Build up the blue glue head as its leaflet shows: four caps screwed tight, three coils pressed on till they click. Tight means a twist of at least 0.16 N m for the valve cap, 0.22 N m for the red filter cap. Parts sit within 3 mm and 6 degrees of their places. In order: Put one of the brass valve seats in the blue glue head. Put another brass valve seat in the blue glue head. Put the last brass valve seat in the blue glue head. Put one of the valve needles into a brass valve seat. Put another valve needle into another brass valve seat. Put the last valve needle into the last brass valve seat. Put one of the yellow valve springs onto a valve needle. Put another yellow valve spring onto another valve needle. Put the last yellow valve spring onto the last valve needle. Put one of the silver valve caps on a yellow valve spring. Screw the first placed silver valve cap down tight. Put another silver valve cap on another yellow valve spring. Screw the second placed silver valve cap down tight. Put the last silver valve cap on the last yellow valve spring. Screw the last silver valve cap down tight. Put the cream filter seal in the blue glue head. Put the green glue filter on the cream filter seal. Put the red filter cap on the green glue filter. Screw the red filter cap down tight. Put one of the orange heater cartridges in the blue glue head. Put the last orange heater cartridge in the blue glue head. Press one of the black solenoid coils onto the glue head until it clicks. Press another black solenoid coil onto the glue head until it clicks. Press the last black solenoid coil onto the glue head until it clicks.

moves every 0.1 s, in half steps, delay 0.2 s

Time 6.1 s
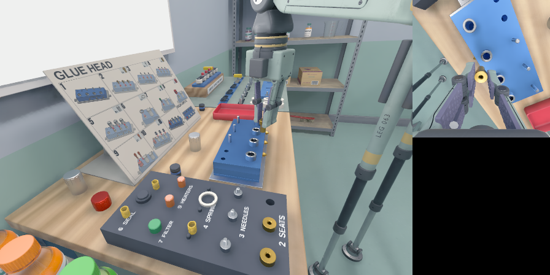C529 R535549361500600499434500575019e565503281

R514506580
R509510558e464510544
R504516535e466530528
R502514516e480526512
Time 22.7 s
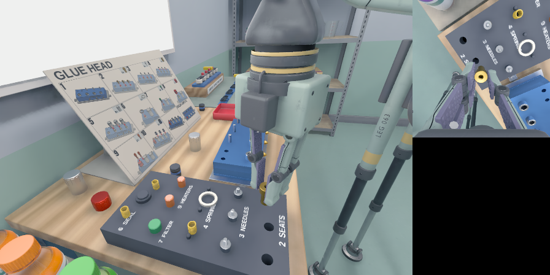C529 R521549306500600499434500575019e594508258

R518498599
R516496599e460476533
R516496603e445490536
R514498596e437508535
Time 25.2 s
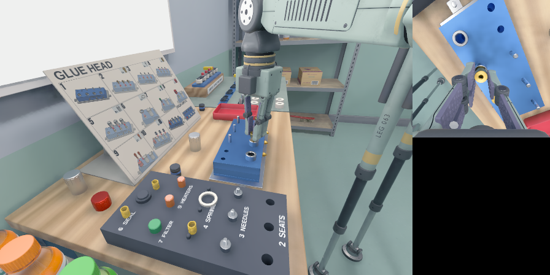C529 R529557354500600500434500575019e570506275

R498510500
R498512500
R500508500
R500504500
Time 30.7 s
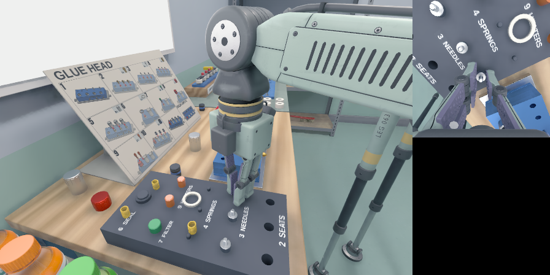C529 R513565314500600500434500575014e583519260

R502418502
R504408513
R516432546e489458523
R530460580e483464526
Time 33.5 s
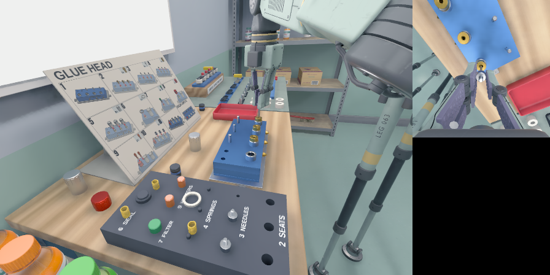C529 R539549384500600500434500576014e552506297

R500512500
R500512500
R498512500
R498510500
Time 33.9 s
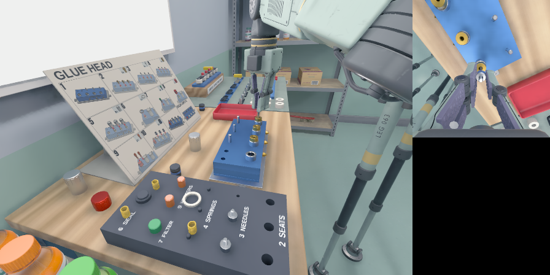C529 R539551384500600500434500575014e551508296

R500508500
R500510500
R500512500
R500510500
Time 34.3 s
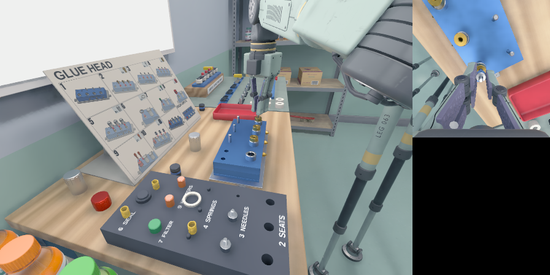C529 R539553384500600500434500576014e551509296

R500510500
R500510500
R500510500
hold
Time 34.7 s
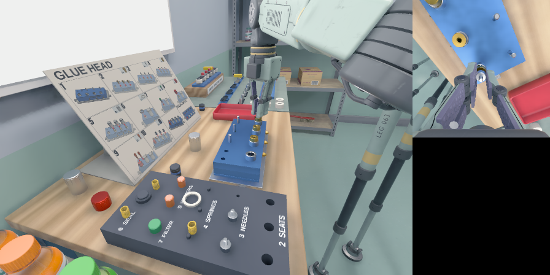C529 R539556384500600500434500575014e551510296

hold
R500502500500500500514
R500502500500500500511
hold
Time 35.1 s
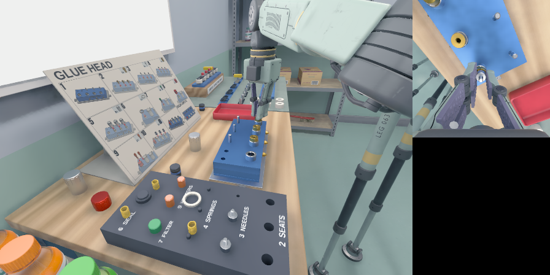C529 R539557384500600500434500575014e551510296

hold
R500496500
R500476500
R499456496500500500504
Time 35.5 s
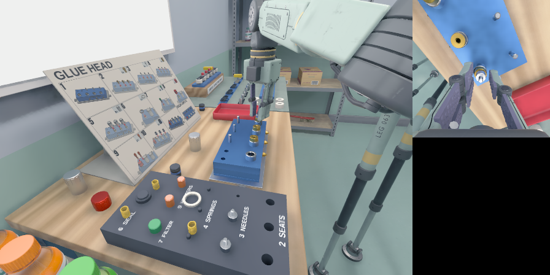C529 R539557384500600500434500575025e551510296

R490454470
R477462439
R470482418
R465500407e539522432
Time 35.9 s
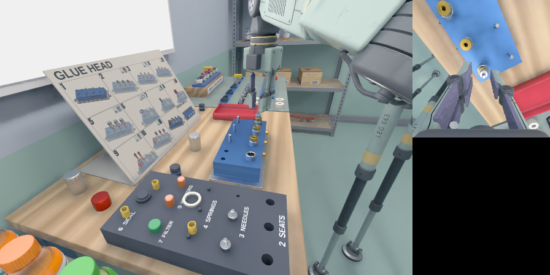C529 R536547377500600500434500575029e554508291

R464510401e543526431
R468514403e552510436
R466512403e559494443
R463510405e550506452
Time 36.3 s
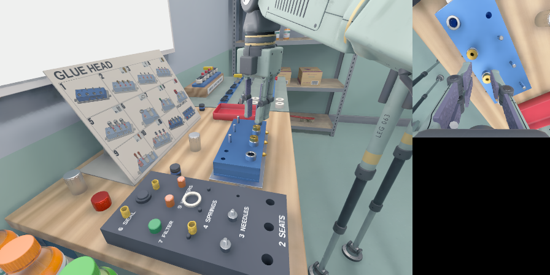C529 R529549356500600501434500576029e564513276

R463510405e552502456
R464510403e555490462
R464508401e546500467
R464510399e536516470
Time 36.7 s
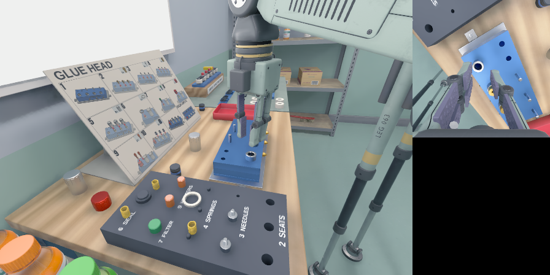C529 R521551335500600501434500575029e576512267

R462516401e531518474
R463518405e534494482
R468516415e530488488
R474514430e517502490
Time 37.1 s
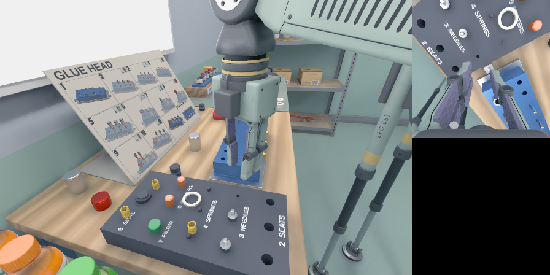C529 R513554313501600501434500575029e583514261

R482518453e507512493
R487520472
R495514489
hold
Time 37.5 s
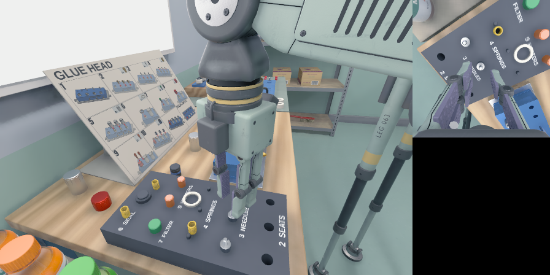C529 R508558302500600500434500576029e586516259

R500502502
hold
hold
hold
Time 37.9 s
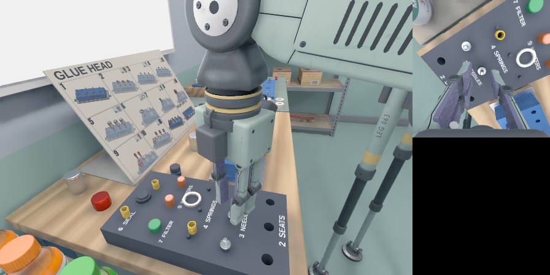C529 R508559301500600500434500575029e586516259

R502516502
R501530506
R501532504
R500524504
R500514502
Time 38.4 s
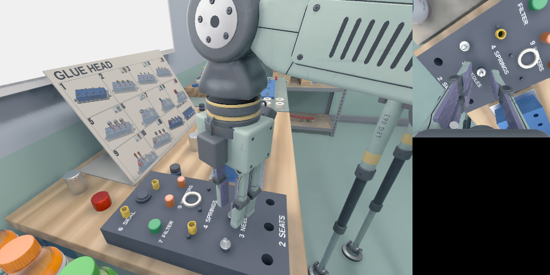C529 R508563302500600500434500575029e586519258

R500506500
hold
hold
R500500500500500500479
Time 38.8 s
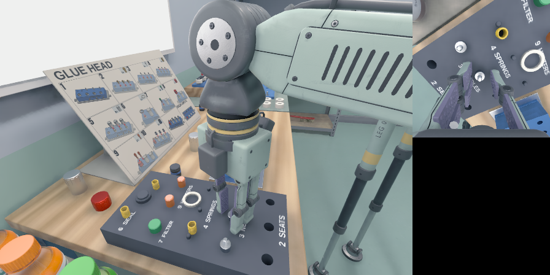C529 R508566302500600500434500575029e586520258

hold
hold
hold
hold
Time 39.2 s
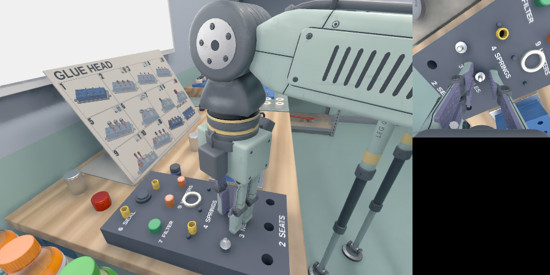C529 R508566302500600500434500575017e586520258

hold
hold
hold
hold
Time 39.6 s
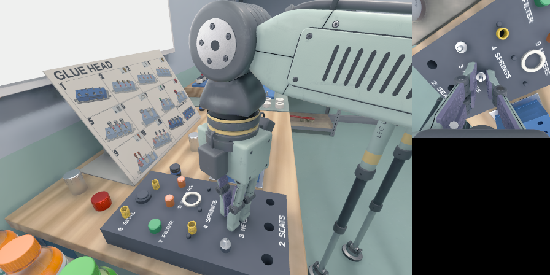C529 R508566302500600500434500575014e586520258

hold
R502476500
R502448500e501470508
R502422502e500456514
R507410511e498454518
R519430545e494460519
